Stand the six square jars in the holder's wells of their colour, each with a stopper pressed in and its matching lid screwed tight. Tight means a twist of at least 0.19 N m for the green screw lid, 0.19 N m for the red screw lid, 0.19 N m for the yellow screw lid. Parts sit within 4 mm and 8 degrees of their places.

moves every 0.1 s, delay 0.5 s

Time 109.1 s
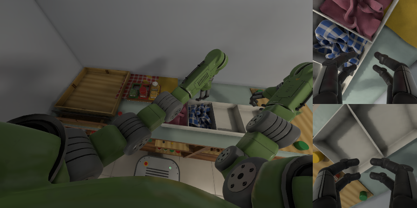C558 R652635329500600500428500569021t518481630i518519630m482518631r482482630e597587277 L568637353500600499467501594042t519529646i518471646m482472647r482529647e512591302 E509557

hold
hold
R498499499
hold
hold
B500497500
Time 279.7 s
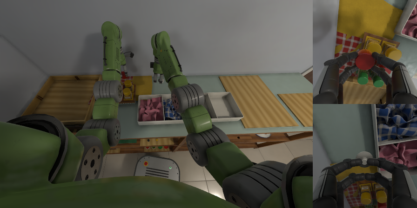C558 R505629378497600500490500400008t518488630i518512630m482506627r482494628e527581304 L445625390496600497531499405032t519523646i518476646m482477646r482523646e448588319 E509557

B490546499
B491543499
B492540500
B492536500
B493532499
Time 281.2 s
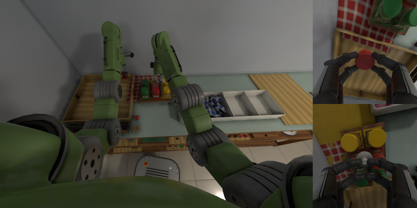C558 R506629378497600500490500400008t518488630i518512630m482506627r482494628e531581304 L445625390496600497531499405032t519523646i518476646m482477646r482523646e451588319 E509557

hold
hold
R500500499500492500500
R500501500500481500500
R499502501500467500500e499496505
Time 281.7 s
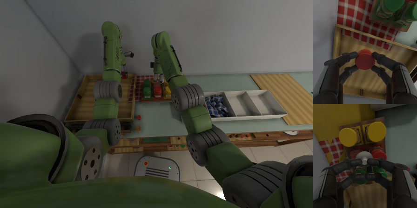C558 R505629378497600500490500400008t518488630i518512630m482506627r482494628e530581304 L445625390496600497531499405032t519523646i518476646m482477646r482523646e451588319 E509557

R498503502500455500500e497500508 Le500499502
R497505503500448500500
R497506503500446501500
R497507503501446501500
R498508502501450500500
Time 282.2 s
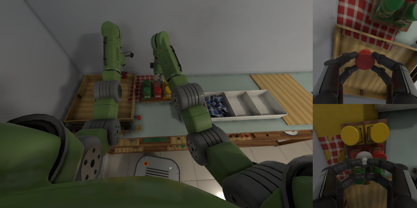C558 R505630378497600500510500401008t518488630i518512630m482506627r482494628e530579306 L445625390496600497531499405032t519523646i518476646m482477646r482523646e451588319 E509557

R498508501501462500500
R499508500500476501500
R501505499500489500500
R502502499501497500500
R501499498
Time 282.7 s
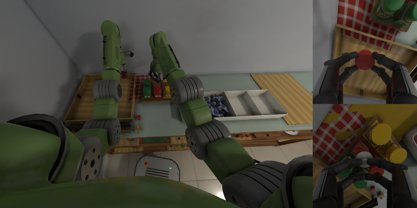C558 R503633381499600497588500453008t518488630i518512630m482506627r482494628e528573309 L445624390496600497531499405032t519523646i518476646m482477646r482523646e451587318 E509557

Rt500507497i500487492
hold
Li501513497m501510497r501489497
hold
hold
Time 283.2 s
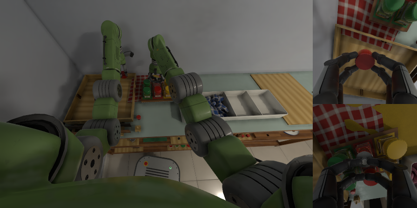C558 R502636382500600497598500482008t518488630i518512630m482506627r482494628e527573310 L445624390496600497531499405032t519523646i518476646m482477646r482523646e451587318 E509557

R501499497
hold
hold
hold
R501503498
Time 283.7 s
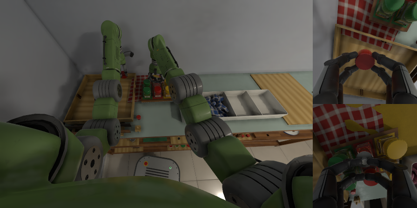C558 R502636382500600497598500482008t518487630i518512630m482506627r482494628e527573310 L445624390496600497531499405032t519523646i518475646m482477646r482523646e451587319 E509557

R501508498499500500500e500506503
R501510498
R502511498
R502510498
R502510497
R501506498
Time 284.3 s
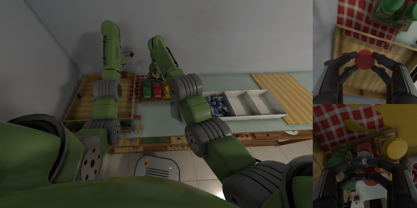C558 R502637381500600497598500482008t518487630i518512630m482506627r482494628e527574310 L445624390496600497531499405032t519523646i518476646m482477646r482523646e451587319 E509557

R501505497t500505498i500490495m500495498r500505498
R501503498t500502499i500496498m500498499r500502499
R501501498t500499500i500500501m500501500r500499500
R501498498t500498500i500501500
R501493497i500502501m500502500r500498500
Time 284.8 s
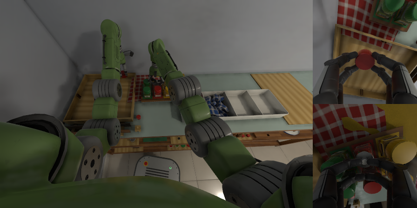C558 R502641382500600496598500482008t518487630i518512630m482506627r482494628e527576310 L445623390496600497531499405032t519523646i518476646m482477646r482523646e451586319 E509557

R501485497t500498500i500502500m500503500r500497500
R502480496t500495500i500505499m500508500r500492500 L503498497
R509484494t500496501i500504500m500508502r500491502 L510498497
R517492490t500498500m500507502 L520499496
R530495485m500504502r500495502 L537500496
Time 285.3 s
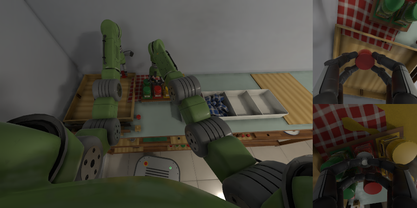C558 R502641382500600496598500482012t518486630i518513630m482508628r482493628e527576310 L445623390496600497531499405032t519523646i518476646m482477646r482523646e451586319 E509557

R543493480m500503501 L551500495
R551492477 L559500494
R552491475 L560500493
R552491475 L560500494
R552492476 L560501494t500490497i501514496m501511497r501489497
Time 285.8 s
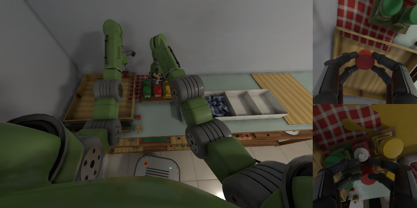C558 R507634379500600496598500482020t518481631i518518630m482516629r482484630e532575306 L451623390496600497531499405032t519523646i518476646m482477646r482523646e456587318 E509557

R550495478 L558503494t500490496i501515495m501512496r501488496
R546498479 L553505495t499488495i501517494m501514495r501486495
R533503485e514524495 L538508496t499487495i501519493m501516494r501484495e518485497
R518506491e505521504 L521509497i501519494m501516495r501484496e509487496
R507505495e503510501 L508506498501500499500i501519494m501516495r501484496e503498499
